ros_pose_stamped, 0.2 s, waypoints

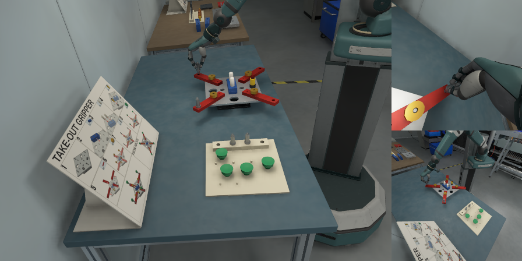R 173 -659 121, 0 -5 -100, 16 -99 5, 5, tips 15 35 124, 24 54 125, 6 56 125. Base. Camera 1235 -88 642, -69 -41 -59, -44 89 -11
pose: {position: {x: 0.1728, y: -0.6585, z: 0.1214}, orientation: {x: 0.997, y: 0.079, z: -0.002, w: 0.026}}
gripper: {position: 0.0051}
thumb: {thumb_x: 0.0154, thumb_y: 0.0353, thumb_z: 0.1238}
index: {index_x: 0.0238, index_y: 0.0544, index_z: 0.1248}
middle: {middle_x: 0.0061, middle_y: 0.0564, middle_z: 0.1254}
base: {forward: 0.0000, left: 0.0000, turn_left: 0.000}

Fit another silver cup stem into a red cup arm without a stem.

pose: {position: {x: 0.1729, y: -0.6584, z: 0.1217}, orientation: {x: 0.997, y: 0.079, z: -0.002, w: 0.026}}
gripper: {position: 0.0000}
thumb: {thumb_x: 0.0154, thumb_y: 0.0463, thumb_z: 0.1208}
index: {index_x: 0.0230, index_y: 0.0516, index_z: 0.1237}
middle: {middle_x: 0.0059, middle_y: 0.0493, middle_z: 0.1222}
